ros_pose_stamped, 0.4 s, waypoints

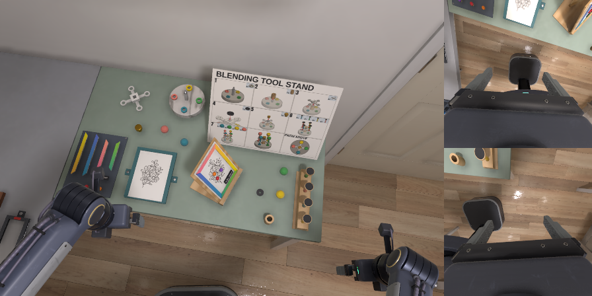R 303 -500 228, 0 0 -100, 0 -100 0, 110. L 423 130 313, 0 0 -100, 0 -100 0, 110. Base. Camera 306 -126 1105, 37 -1 -93, -2 -100 0
right_pose: {position: {x: 0.3031, y: -0.5000, z: 0.2280}, orientation: {x: -1.000, y: 0.000, z: 0.000, w: 0.001}}
right_gripper: {position: 0.1100}
left_pose: {position: {x: 0.4233, y: 0.1303, z: 0.3128}, orientation: {x: -1.000, y: 0.000, z: 0.000, w: 0.001}}
left_gripper: {position: 0.1100}
base: {forward: 0.0000, left: 0.0000, turn_left: 0.000}

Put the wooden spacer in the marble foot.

right_pose: {position: {x: 0.3041, y: -0.4996, z: 0.2280}, orientation: {x: -1.000, y: 0.000, z: 0.000, w: 0.000}}
left_pose: {position: {x: 0.4241, y: 0.1309, z: 0.3118}, orientation: {x: -1.000, y: 0.000, z: 0.000, w: 0.000}}
base: {forward: 0.0568, left: 0.0277, turn_left: -0.030}
